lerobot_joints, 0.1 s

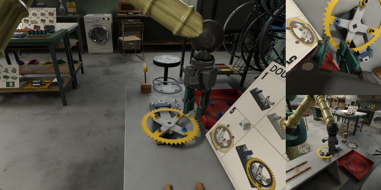R joints 138 -7 -56 106 44 -60 -59, 595 -589 979, 0 0 -100, 21 98 0, 30. Torso joints 507. Base. Camera 75 -714 1312, 74 47 -48, 53 -85 0
{"j1.pos": 137.7, "j2.pos": -6.9, "j3.pos": -55.9, "j4.pos": 106.2, "j5.pos": 44.0, "j6.pos": -60.2, "j7.pos": -59.1, "grip.pos": 27, "t1.pos": 506.6, "forward.pos": 0.0, "left.pos": 0.0, "turn_left.pos": 0.0}

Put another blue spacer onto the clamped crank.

{"j1.pos": 135.7, "j2.pos": -4.4, "j3.pos": -52.6, "j4.pos": 97.5, "j5.pos": 41.7, "j6.pos": -61.7, "j7.pos": -63.7, "grip.pos": 27, "t1.pos": 506.7, "forward.pos": -0.3, "left.pos": 0.0, "turn_left.pos": 0.0}
